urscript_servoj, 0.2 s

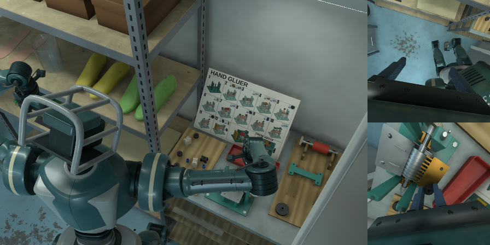R joints 6 107 -41 106 -81 53 72, 297 -528 90, -1 0 -100, 92 40 -1, 23. L joints 130 60 -75 128 -40 112 -118, 229 221 432, 0 0 -100, -34 -94 0, 110. Torso joints 382. Base. Camera -501 -402 1421, 61 10 -79, 14 -99 -2
servoj([0.1065, 1.8691, -0.7190, 1.8444, -1.4064, 0.9288, 1.2516]) # right
rq_move(202) # right
servoj([2.2728, 1.0482, -1.3078, 2.2378, -0.6919, 1.9631, -2.0624]) # left
rq_move(0) # left
set_torso([0.382])
set_base([0.000, 0.000, 0.0000])

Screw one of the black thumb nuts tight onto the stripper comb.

servoj([0.1072, 1.8689, -0.7194, 1.8444, -1.4067, 0.9291, 1.2437]) # right
rq_move(164) # right
set_base([0.000, 0.000, -0.0001])
